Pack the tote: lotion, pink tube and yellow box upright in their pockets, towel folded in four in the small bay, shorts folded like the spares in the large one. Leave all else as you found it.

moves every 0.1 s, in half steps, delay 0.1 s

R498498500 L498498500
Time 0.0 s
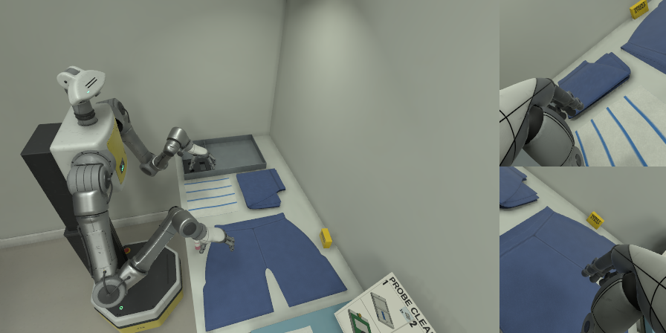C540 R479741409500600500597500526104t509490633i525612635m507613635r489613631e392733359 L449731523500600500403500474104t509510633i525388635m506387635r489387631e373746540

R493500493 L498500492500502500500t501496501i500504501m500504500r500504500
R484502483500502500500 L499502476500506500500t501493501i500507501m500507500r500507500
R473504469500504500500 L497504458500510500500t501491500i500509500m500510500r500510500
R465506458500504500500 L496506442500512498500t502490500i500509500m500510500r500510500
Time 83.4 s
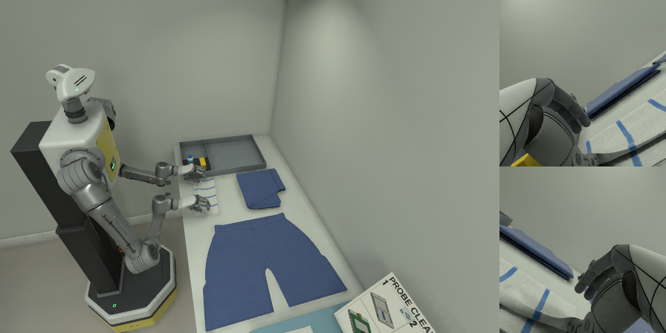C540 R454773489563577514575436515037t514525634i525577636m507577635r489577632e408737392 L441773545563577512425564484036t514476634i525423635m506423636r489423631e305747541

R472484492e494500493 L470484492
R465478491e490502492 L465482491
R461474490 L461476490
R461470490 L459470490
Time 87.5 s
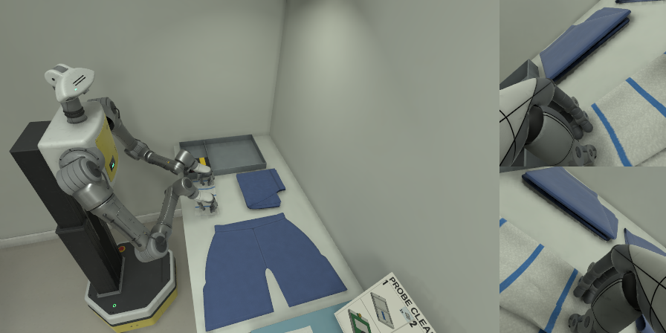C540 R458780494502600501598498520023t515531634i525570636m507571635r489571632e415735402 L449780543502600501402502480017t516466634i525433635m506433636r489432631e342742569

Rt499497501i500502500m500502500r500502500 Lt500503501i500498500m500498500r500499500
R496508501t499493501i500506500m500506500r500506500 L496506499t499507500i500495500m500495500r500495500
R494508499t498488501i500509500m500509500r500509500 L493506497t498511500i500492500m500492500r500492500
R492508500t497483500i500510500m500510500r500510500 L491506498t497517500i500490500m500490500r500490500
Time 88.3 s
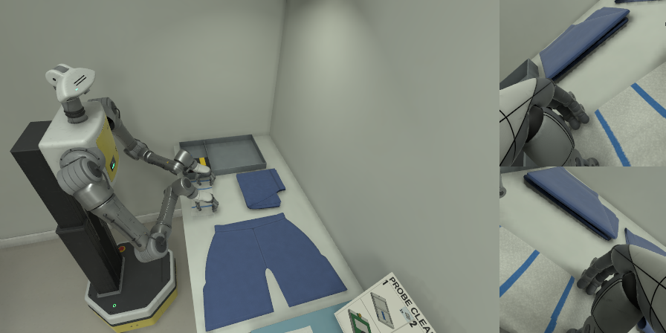C540 R457780494502600501598498520062t512511633i525588636m507588635r489589632e415736402 L448780542502600501402502480056t513485633i525413635m506413635r489415631e341743569

R491508496 L491506498t498511499i500501500m500499500r500498500
R491508494t499496500 L491504498t499505500m500503501
R491508494t500499500 L490504500t500501500
R491506494t500502500 L492504500t500497501m500502500
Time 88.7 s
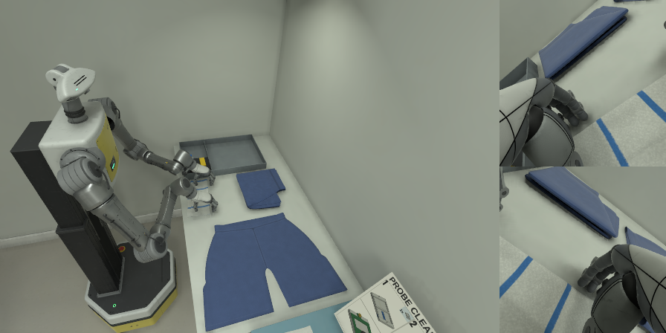C540 R455780494501600501598499519074t511501633i525590636m507591635r489591632e414736402 L447780542501600501402501480070t511497633i525411635m506411635r489412631e340743569

Rt500503500 Lt501496501m500501500
R497508496t501504501 Lt501495501
Rt501504501 Lt501494500
Rt501505501 Lt501493500
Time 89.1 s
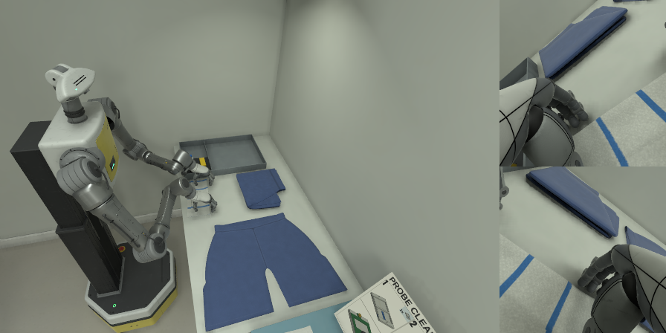C540 R454780494501600501598499519071t511504633i525590636m507591635r489591632e413737401 L446780542501600501402501480066t511494633i525412635m506412635r489412631e340743569

Rt501506501 Lt501492501
Rt501507501 Lt501491501
R499504496t501505501i500498500m500498500r500498500 L500500502t501495501i500502500m500502500r500502500
R499490496t501507500i500495500m500494500r500494500e507496494 L498488502t501493500i500506500m500506500r500506500
R499476496t502510500i500491500m500491500r500491500 L499474504t501492500i500509500m500509500r500509500
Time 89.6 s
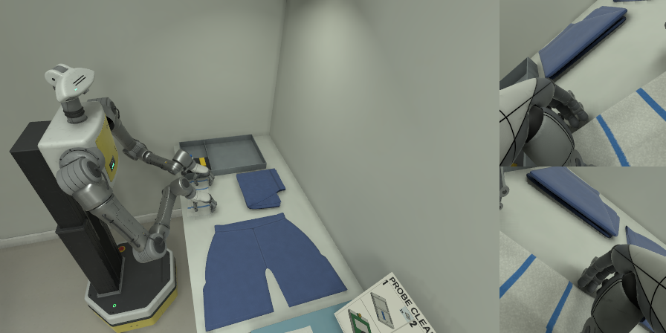C540 R454780494501600501598499520068t511506634i525590636m507591635r489591632e413737401 L446780542501600501402501480060t512488634i525412635m506413635r489412631e340743569

R501470496t502511500i500490500m500490500r500490500 L497472507t502491500i500505500m500505500r500505500
R505476493500500500500t502511500i500495500m500495500r500495500 L494478509t501496500i500504500m500505500r500505500
R506490491t501509500i500495500m500495500r500495500 L494488511500500500500t501496500i500504500
R507502493t500503500i500496500m500498500r500494500 L496498511t501496500
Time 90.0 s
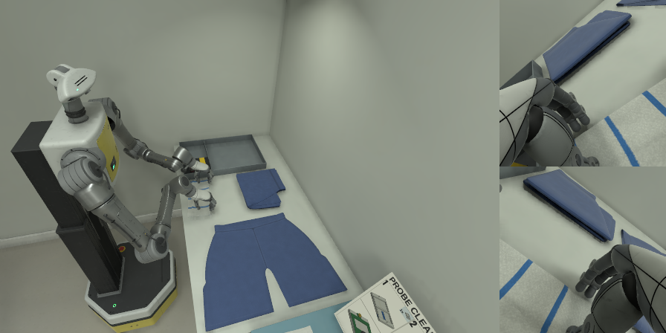C540 R455775493502600501598498520045t513519634i525579636m507580635r489580632e415736400 L446775543502600501402502480043t514479634i525420635m506421635r489420631e340742571

R505512495t500511498i500490498m500494499r500498500 L499510506t500497500i500501500
R502516498t500501500i500499500m500499500 L498518502t501490498i500505499m500504499
R498518498t500504500i500499500m500498500 L498518498t500499500i500499500m500501500
R498518498t499497501i500504501m500502501 L496518499i500499500m500499500
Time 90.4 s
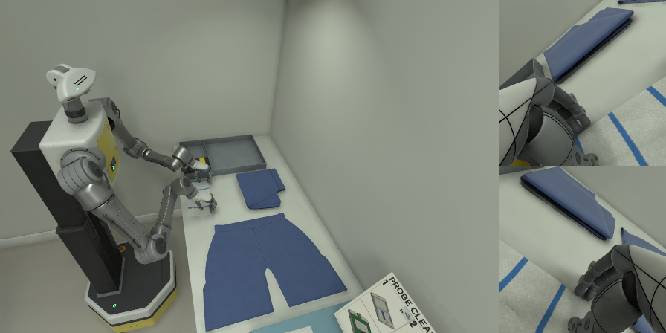C540 R456777492501600500598499520030t515528633i525572635m507575635r489577632e415735400 L446777545502600501402502480034t515474634i525424635m506424635r489423631e339742571

R498518498m500501500 L498516498i500498501
R498514498 L500514498500500500500m500499500
R498512498t500498500i500501500
L498508500
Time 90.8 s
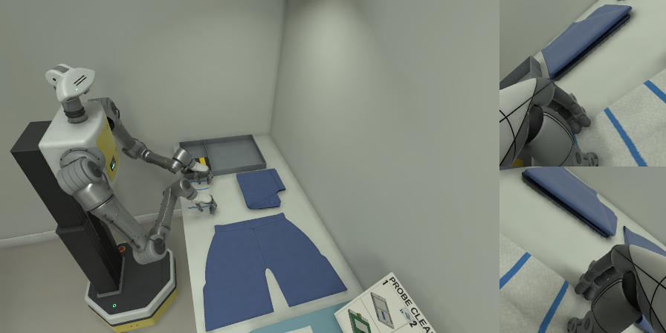C540 R456780492502600501598498520033t515527634i525576636m507576635r489577632e414736400 L445780545502600501402502480035t514475634i525423636m506423635r489423631e338742570

Rt499496501
hold
Rt500498501i500498500m500499500r500497500 Lt500499500i500503499m500502500r500502500
Rt500502501i500495500m500496500r500494500 Lt501496500i500506500m500505500r500505500
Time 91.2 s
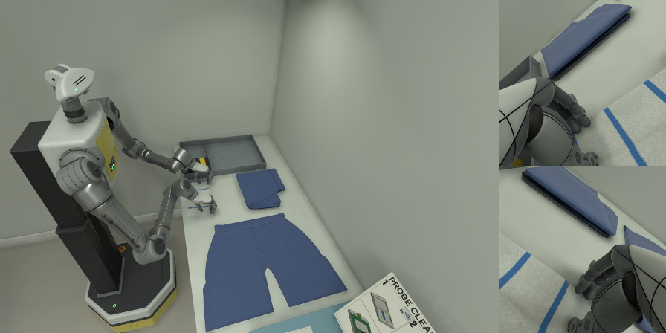C540 R456780492501600501598499520034t515527634i525576635m507576635r489577632e414736400 L445780545501600500402501480035t514474634i525423636m506423635r489423631e338742571

Rm500496500r500494500 Li500505500r500505500
Rt500503500i500495500m500496500r500494500 Li500504500m500505500r500505500
Rt501504500i500495500m500496500r500494500 L500508500i500505500m500505500r500505500
Ri500495500m500496500r500494500 Lt500497500i500505500m500505500r500505500
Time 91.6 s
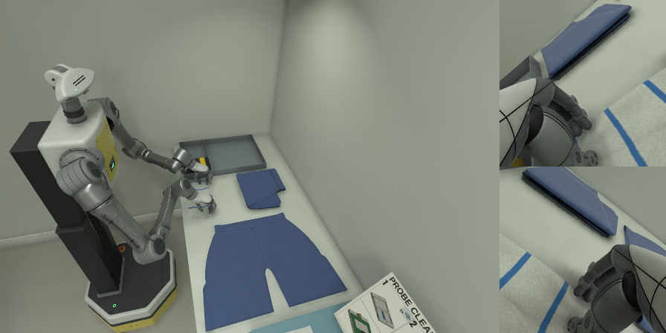C540 R456780492501600501598499520028t515528634i525571635m507572635r489570632e414736400 L445780545501600500402501480028t515472634i525429635m506428635r489428631e338742571

Ri500495500m500496500r500494499 Lt501496500i500505500m500505500r500505500
Rt500499500i500495500m500496500r500494499 Li500505500m500505500r500505500
Ri500494500m500496500r500494500 Lt501496500i500505500m500505500r500505500
Ri500494500m500496500 Lt501496500i500505500m500505500r500505500
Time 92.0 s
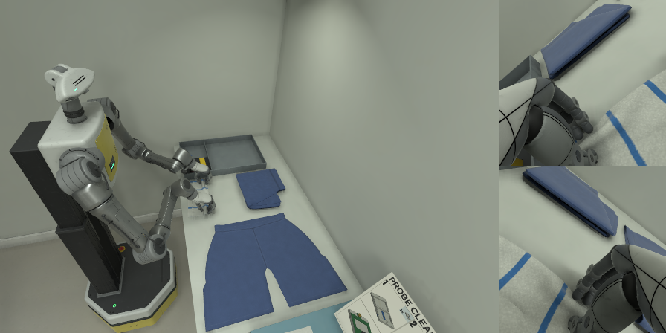C540 R456780492501600501598499520021t515529634i525564636m507567635r489562631e414736400 L445780545501600500402501480019t515471634i525435636m506435635r489435631e339742570

Ri500494499m500496500r500495500 Lt501496500i500505500m500505500r500505500
Ri500494499m500496500r500494500 Lt501495500i500506500m500505500r500505500
Ri500495500m500496500r500494500 Li500506500m500505500r500505500
Ri500496500m500496500 Lt501495500i500506499m500505500r500505500
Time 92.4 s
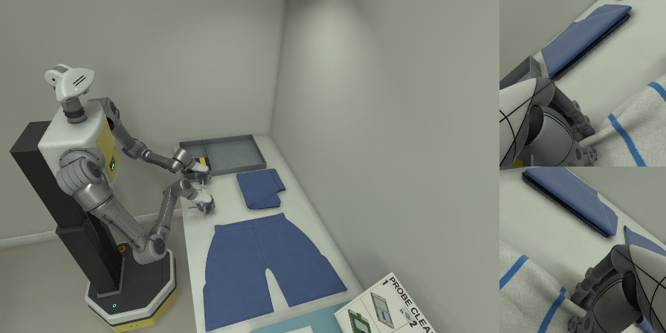C540 R456780492501600501598499520015t515528634i525557635m507561635r489556632e414736400 L446780545501600500402502480009t516467634i525442636m506442635r489441632e338742570

Ri500496499m500496500 Lt501495500i500505499m500505500r500506500
Ri500497499m500496500r500499500 Lt501495500m500504500
Rm500496501 Lt500496499m500501499
Rm500496500 Lt501491498i499505498m500502499
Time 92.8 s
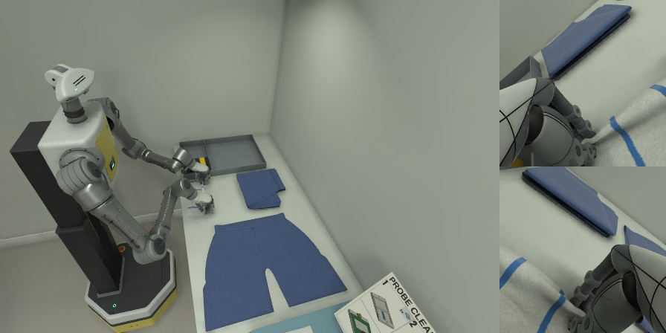C540 R456780492501600501598499520010t515529634i525552635m507556635r489552632e414736400 L445780545501600500402502480001t516464635i525447635m506447636r489448632e338742570

Rt500503500i500502500m500501500 Lt501486496i498507497m500504498
Rt501508500i499500500m500501500 Lt501487497
Rt501512498i499497499m500499499 Lt501487497
Rt501513498i499495499 Lt501488497
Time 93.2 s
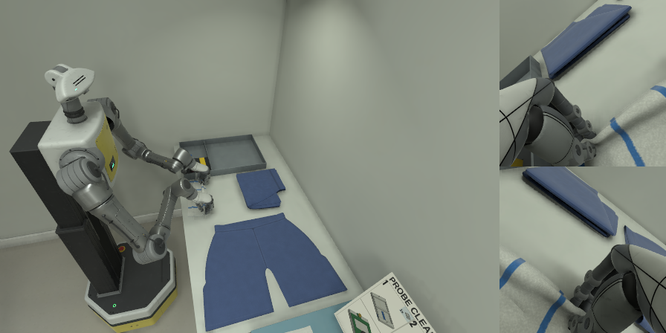C540 R456780492501600501598499520006t515532634i524552635m507554635r489552632e414736400 L445780545501600500402501480000t516463634i525448635m507447635r489449632e338742570

Rt501510498i499495498m500497499 Lt501488497
Rt500509498 Lt501488497
Rt500509498i499495498 Lt501488497
R500506498t501514496i498492497m499496499 L498506500t502483494i497509496m499505498
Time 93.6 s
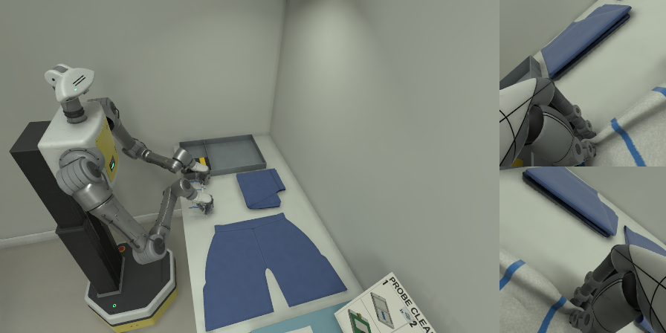C540 R456780492501600501598499520000t516536633i524551634m507553634r489552632e414736400 L445780545501600500402501480000t516463635i525448635m507447635r489449632e339742570

R502498498t502523492i496487494m499493497 L500496500t503473489i496514494m499508496
R502486498t503526490i496486493m499492496e509494496 L500484500t503471488i495516493m499509496
R500468498t503527490m499491496 L500466500t503472488
R495454497t503527490 L498454500t503471488i497517492m499508496e511492514
